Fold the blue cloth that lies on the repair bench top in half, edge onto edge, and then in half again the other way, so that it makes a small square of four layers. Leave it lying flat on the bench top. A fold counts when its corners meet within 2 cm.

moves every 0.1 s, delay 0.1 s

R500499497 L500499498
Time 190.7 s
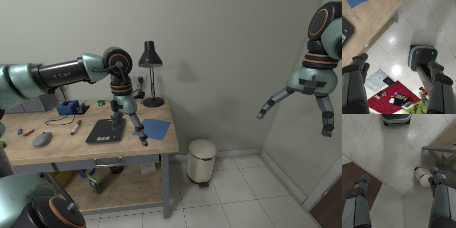C529 R582556337500600500422500562126t500425646i512574647m488574647e564523264 L463577352500600500578500438126t500575645i512426647m488426647e395532314

R500498497e501500501 L500497498
R500494497e500496501 L500493499e500494500
R500489497e500490501 L500488499e500489500
R500484497e500485501 L500483498e500484500
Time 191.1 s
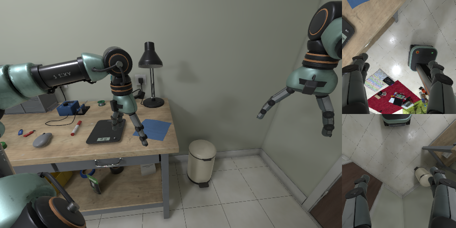C530 R582556337500600500422500562126t500425646i512574647m488574647e564523264 L463577352500600500578500438126t500575645i512426647m488426647e395532313

R500478498e502486503 L500478498e501477499
R500473498e503485503 L500474498e502470497
R500473498e501480501 L500472499e502467496
R500474497e500478500 L500473499e502470497
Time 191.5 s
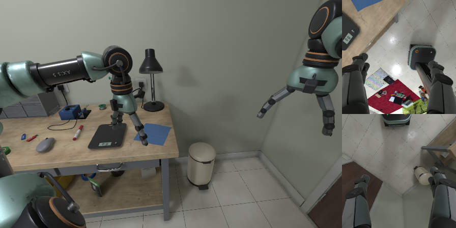C530 R582555337500600500422500562126t500425646i512574647m488574647e564524264 L463576352500600500578500438126t500575645i512426647m488426647e395530312

R500476497e500479500 L500476498e501475499
R500477498e500479500 L500477498e500477500
R500478498e500480501 L500478499e500479501
R500479498e500480501 L500478499e500480501
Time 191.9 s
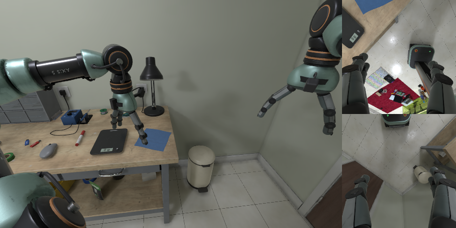C529 R582555337500600500422500562126t500425646i512574647m488574647e564524264 L463576352500600500578500438126t500575645i512426647m488426647e395529312

R500476498e500479500 L500476498e501476499
R500476497e500479500 L500476498e501476500
R500477497e500479500 L499477498e501477500
R500477497e500480500 L499476498e501477500
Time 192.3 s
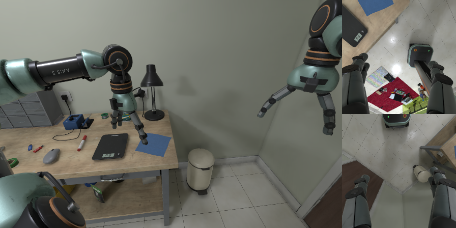C529 R582555337500600500422500562126t500425646i512574647m488574647e564524264 L463576352500600500578500438126t500575645i512426647m488426647e395529312

R500476498e500479501 L500476498e501476500
R500477498e501480501 L500477498e501477500
R500477497e501480501 L500477498e501477500
R500477497e500479501 L500477499e501477500
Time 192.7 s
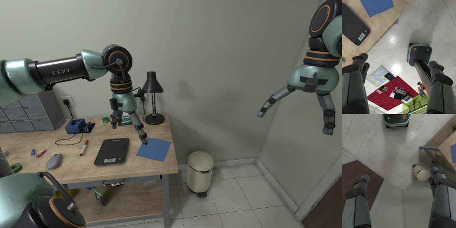C529 R582554337500600500422500562126t500425646i512574647m488574647e564526264 L463576352500600500578500438126t500575645i512426647m488426647e395531312

R500480497e501482501 L500480498e500483503
R500486497e499479499 L500485498e499492505
R500491498e499485499 L500490498e499494503
Re500496500 Le500497501
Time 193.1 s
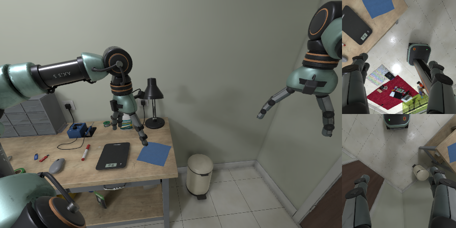C529 R582556337500600500422500562126t500425646i512574647m488574647e564523264 L463578352500600500578500438126t500575645i512426647m488426647e395533314

hold
hold
hold
hold
L501499499500499499500
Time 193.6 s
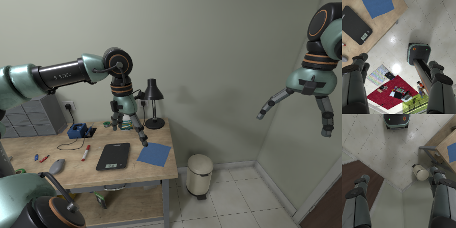C529 R582556337500600500422500562126t500425646i512574647m488574647e564523264 L463578352500600500578500438126t500575645i512426647m488426647e395533314

L504502500500498498500
L509506500500497496500
L514509501499495493500
L520511501498493491500
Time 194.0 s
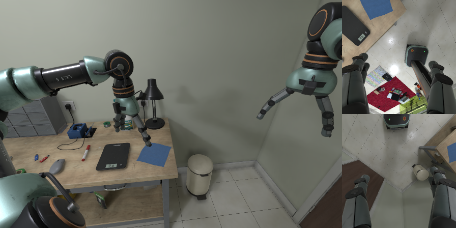C529 R582556337500600500422500562126t500425646i512574647m488574647e564524264 L467580353507600499581494442126t500575645i512426647m488426647e395536315

L524513502497491489500
L528515502496489487500
L532516502495487484500
L536516502494485483500
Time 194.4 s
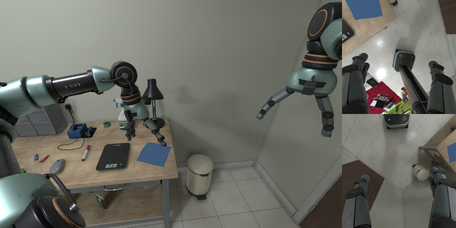C529 R582556337500600500422500562126t500425646i512574647m488574647e564524264 L480587354526596496586475457126t500575645i512426647m488426647e395543319

L538516502492484482500
L540515501489481480500
L541513502487479479500e502535508
L540511503485478478500e502530506
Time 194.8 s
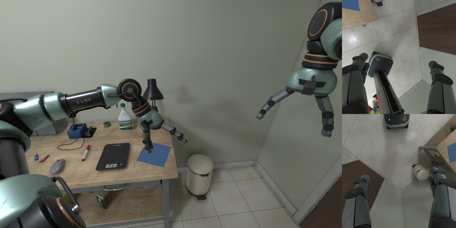C529 R582556337500600500422500562126t500425646i512574647m488574647e564524264 L498594356555583492583445488126t500575645i512426647m488426647e396553323

L539509504482477478500e501532504
Re500501500 L537507505479475477500
L533505508477474477500
L528504510475474476500
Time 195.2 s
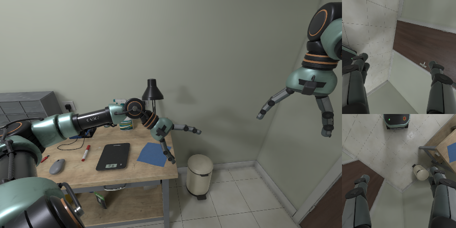C529 R582556337500600500422500562126t500425646i512574647m488574647e564523264 L515597359582558495555425535126t500575645i512426647m488426647e398570323

L522503513473474475500
L515503515472474476500
L509503517471474476500
L503505519471474475500
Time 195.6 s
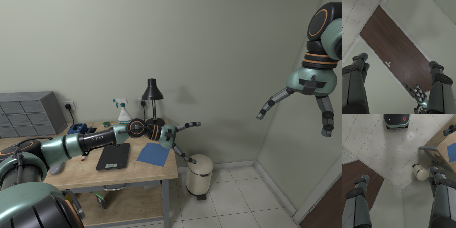C529 R582556337500600500422500562126t500425646i512574647m488574647e564524264 L523599368596522517498443582126t500575645i512426647m488426647e398583319

L496507521471475475500
L489510521472477476500
L483513520472477475500
L478515519474477476500
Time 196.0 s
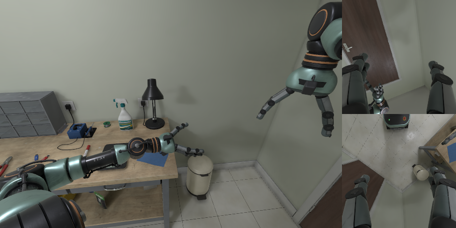C529 R582556337500600500422500562126t500425646i512574647m488574647e564524264 L519603377590502543458485590126t500575645i512426647m488426647e398598311

L474516517477479477500
L470518514479480478500
L469519511481480479500
L469520508483481480500
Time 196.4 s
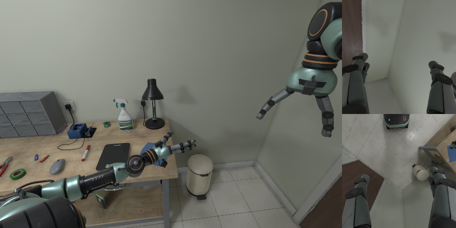C529 R582556337500600500422500562126t500425646i512574647m488574647e564524264 L506611385571493570435531570126t500575645i512426647m488426647e398607301

L470519505486483482500
L471518503488485484500
L475516501490487487500
L479514499492489489500
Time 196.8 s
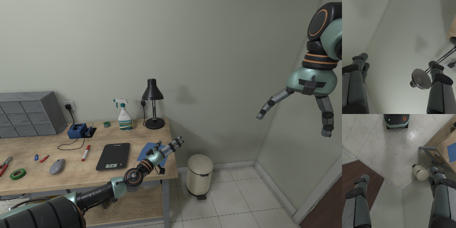C529 R582556337500600500422500562126t500425646i512574647m488574647e564524264 L493620388552492585433558546126t500575645i512426647m488426647e399612293

L482511498494491491500
L486508498496493493500
L492504498497496496500
L496501498
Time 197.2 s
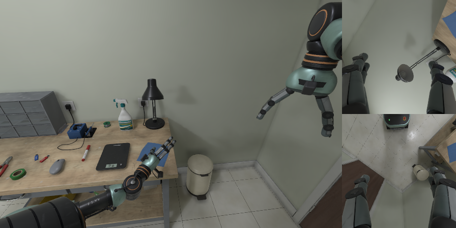C529 R582556337500600500422500562126t500425646i512574647m488574647e564524264 L487624388542494591436569534126t500575645i512426647m488426647e399614289

L499499499500499500500
hold
hold
hold
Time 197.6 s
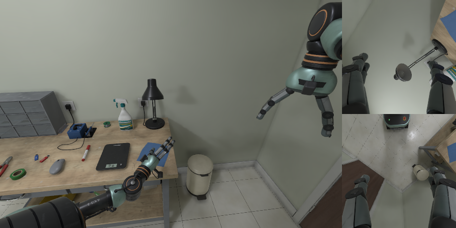C529 R582556337500600500422500562126t500425646i512574647m488574647e564524264 L487624388541494591436569533126t500575645i512426647m488426647e399614289

hold
hold
L500498497
L500497497
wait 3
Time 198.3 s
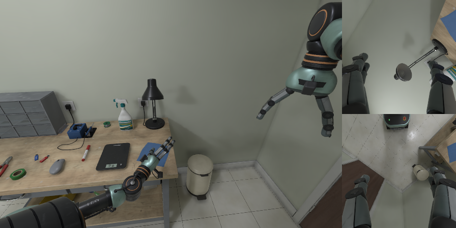C529 R582556337500600500422500562126t500425646i512574647m488574647e564524264 L487624387541494591435569533126t500575645i512426647m488426647e399614289

L500500501495499500500
L500501504489497501500
L500502507484496502500
L500504508480495503500
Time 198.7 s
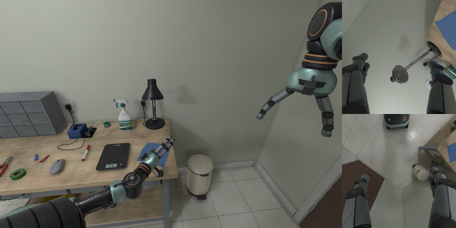C529 R582556337500600500422500562126t500425646i512574647m488574647e564524264 L487625390537508592434572521126t500575645i512426647m488426647e398610294

L500504510478494503500
L500505511476494503500
L499506511475494503500
L499507511474493504500
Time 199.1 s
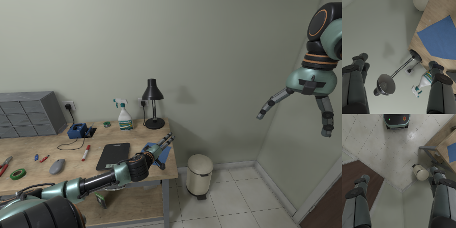C529 R582556337500600500422500562126t500425646i512574647m488574647e564524264 L486629395528541587430570489126t500575645i512426647m488426647e400606305

L500507512474493504500
L501506511474494503500
L500506512474494503500
L500506512475494503500
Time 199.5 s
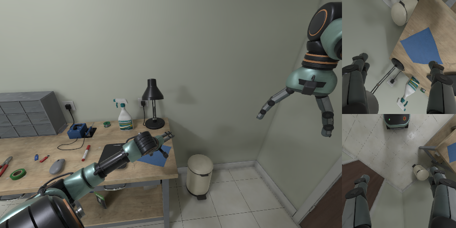C529 R582556337500600500422500562126t500425646i512574647m488574647e564524264 L485633400517573566429555457126t500575645i512426647m488426647e415612315

L500507513474493503500
L500507513474493504500
L501506512476494504500
L500506512477494504500
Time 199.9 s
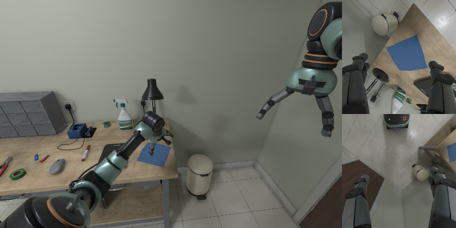C530 R582556337500600500422500562126t500425646i512574647m488574647e564523263 L485637406508593535432530433126t500575645i512426647m488426647e438613326

L499505511478494503500
L499505510481494503500
L500504508486496503500
L500503505489497502500
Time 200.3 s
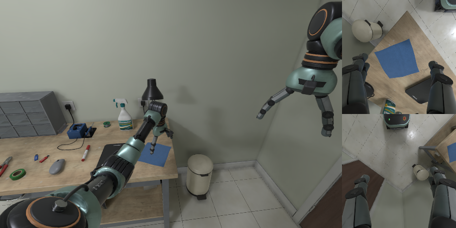C530 R582556337500600500422500562126t500425646i512574647m488574647e563523263 L485640410502600506436506423126t500575645i512426647m488426647e455604335

L499501502494498501500
hold
hold
L492510500501521500500
